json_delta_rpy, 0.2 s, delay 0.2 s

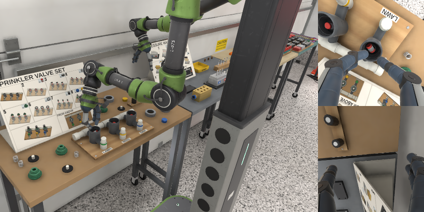R 643 -224 171, 0 0 -100, 100 0 0, 126, tips 0 -75 146, 12 74 147, -12 74 147. L 387 329 107, 0 -11 -99, -40 91 -10, 26, tips 0 20 146, 12 -13 146, -12 -33 147. Camera -432 893 792, 55 -67 -50, -73 -67 11

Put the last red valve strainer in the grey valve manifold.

{"right": {"position": {"x": 0.0, "y": -0.1, "z": 0.0}}, "left": {"position": {"x": 4.6, "y": 5.0, "z": 0.5}, "rotation": {"roll": 1.8, "pitch": -0.3, "yaw": -7.8}, "grip": 0.20}}
